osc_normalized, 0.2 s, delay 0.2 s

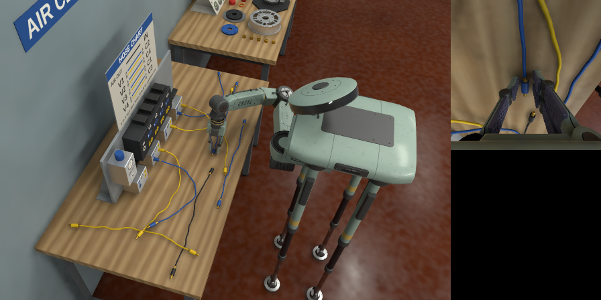R 556 -68 22, -1 21 -98, -100 -5 0, 27. Base. Camera 216 1169 1528, 15 -63 -76, -96 -28 4

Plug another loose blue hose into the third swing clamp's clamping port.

[0.000, 0.000, 0.000, 0.000, 0.000, 0.000, 1.00, 0.000, 0.000, 0.000]
